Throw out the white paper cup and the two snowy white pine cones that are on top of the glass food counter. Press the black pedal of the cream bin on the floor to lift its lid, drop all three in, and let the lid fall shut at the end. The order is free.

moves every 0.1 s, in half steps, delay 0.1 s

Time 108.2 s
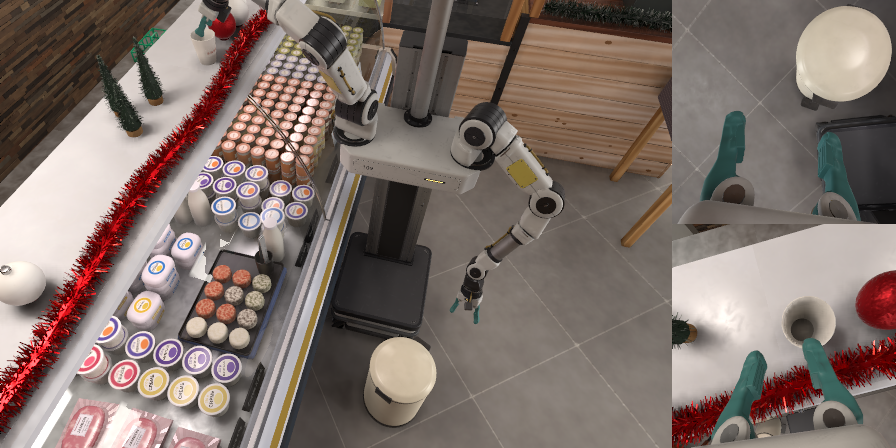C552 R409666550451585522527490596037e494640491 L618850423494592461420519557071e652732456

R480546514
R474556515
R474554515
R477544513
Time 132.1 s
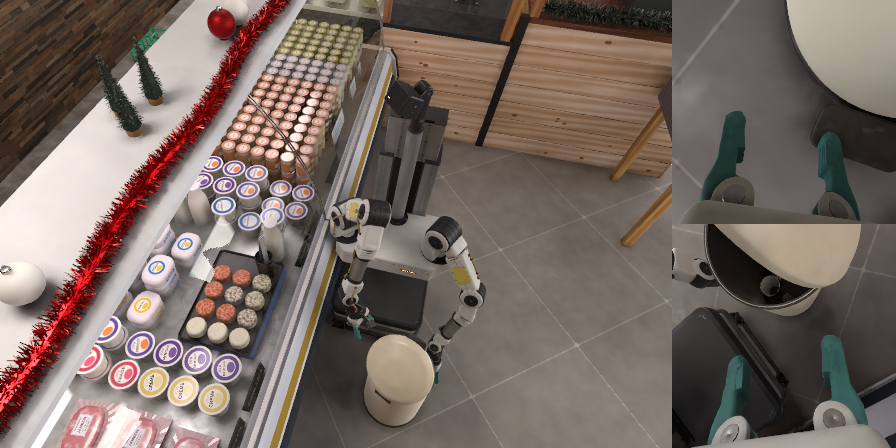C552 R536888428534592480441504419069e535772473 L613993420493592461420519558071e639872458

R444456474495512498500 L501472502
R459468480496510500500 L501466502
R480482488 L507456505
L515446510
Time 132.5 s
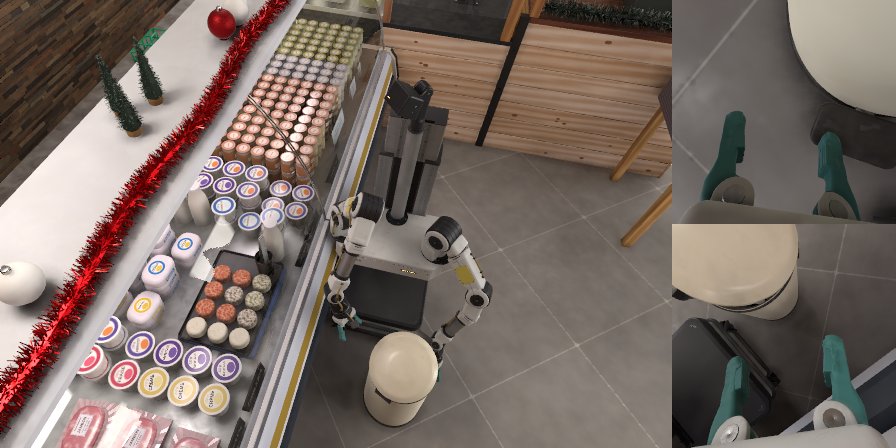C552 R522878421532590472433502426072e530769476 L614986420494592461420519557071e643866456

L530438513
L545434514e554440511
L552432507e553436516
L556432501
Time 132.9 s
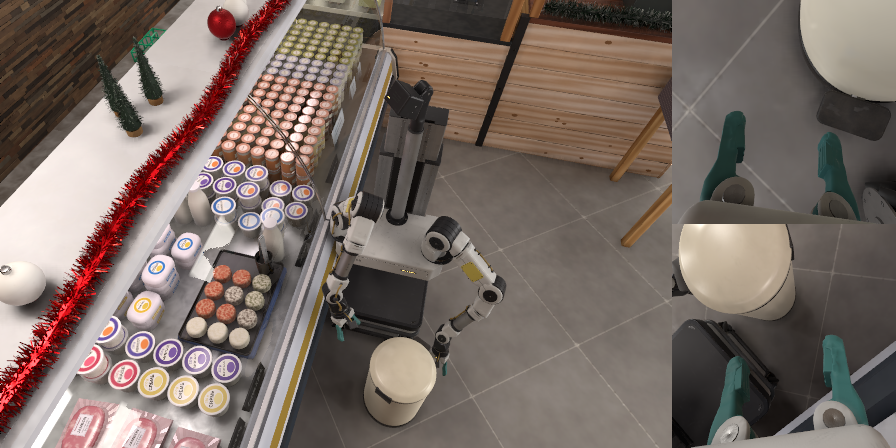C552 R521878421532590472432501427072e530769476 L618975422494592461420519557071e653854455

L557432500
L557434500
L550442499
L543450499
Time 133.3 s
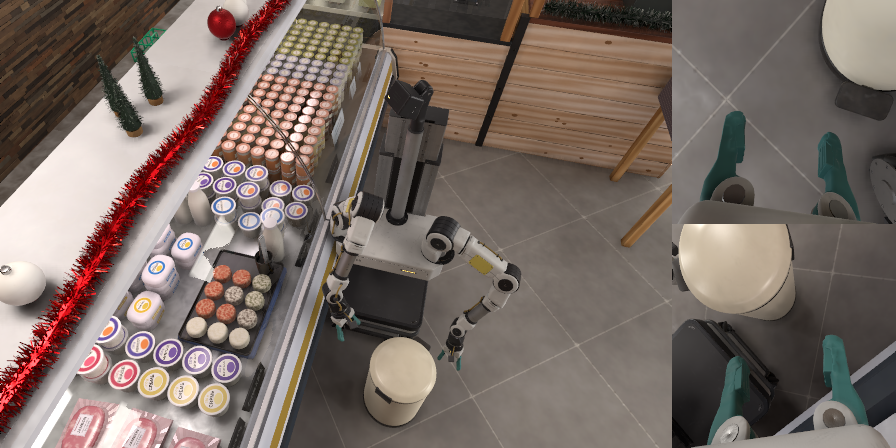C552 R521878421532590472432501426072e530769476 L632959423494592461420519557071e661839458

L534460499
L525470500
L513482499
hold
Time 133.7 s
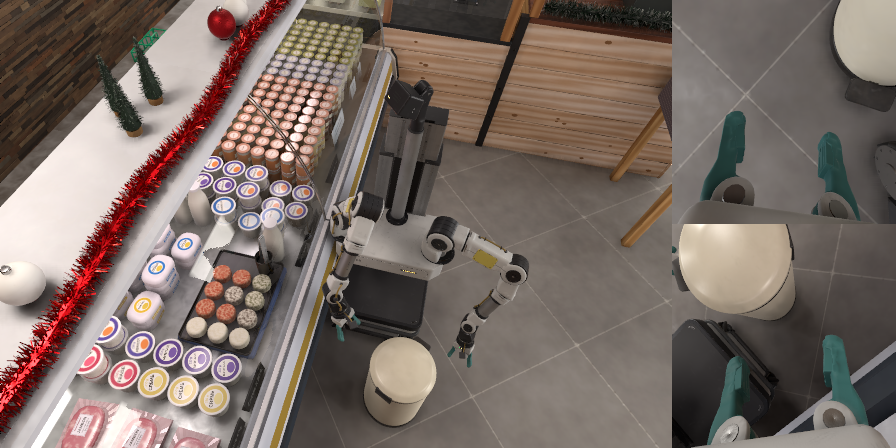C552 R521878421532590472432501426072e530769476 L639951423494592461420519558071e664830460

L502498499
hold
hold
hold
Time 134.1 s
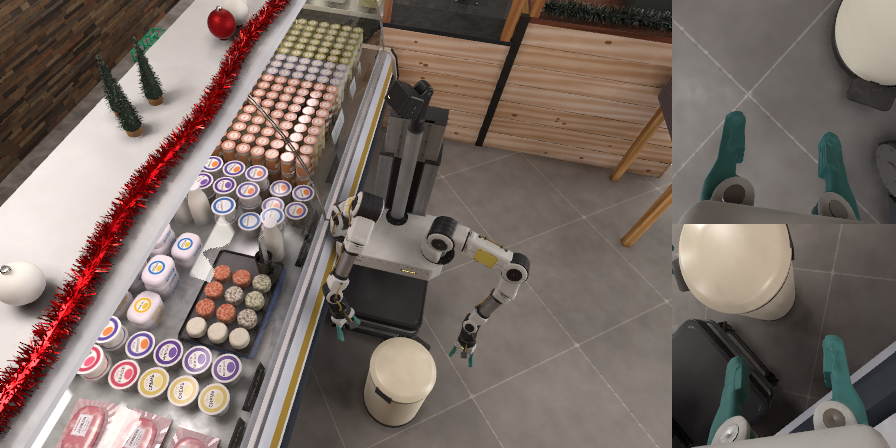C552 R521878421532590472432501427072e530769476 L640950423494592461420519558071e665829461

R499498503
hold
R499500503
hold
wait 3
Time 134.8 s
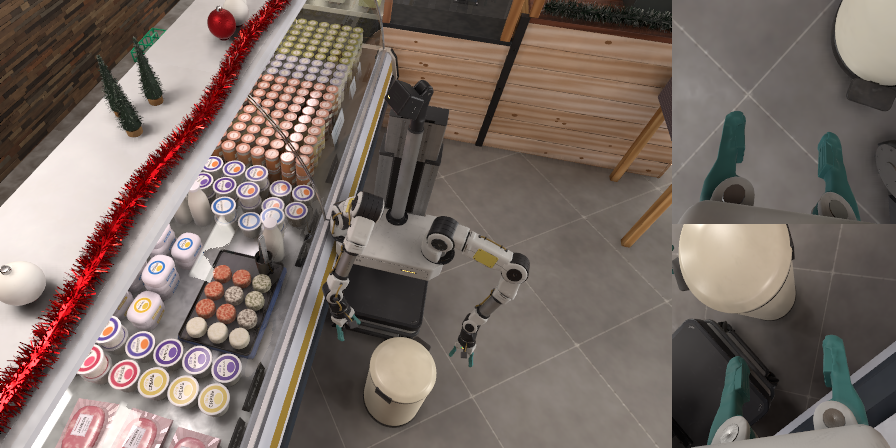C552 R521878421532590472432501426072e530769476 L640950423494592461420519558071e665829461

hold
hold
hold
hold
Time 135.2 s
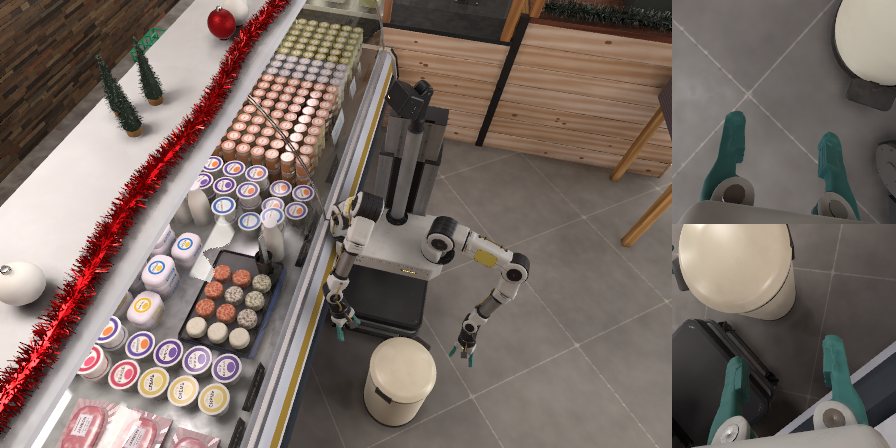C552 R521878421532590472432501427072e530769476 L640950423494592461420519558071e665829461

hold
hold
hold
hold
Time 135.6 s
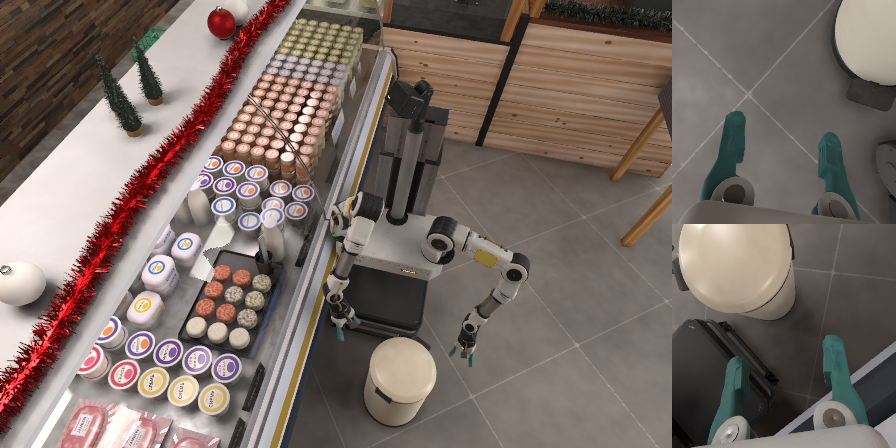C552 R521878421532590472432501427072e530769476 L640950423494592461420519558071e665829461

done
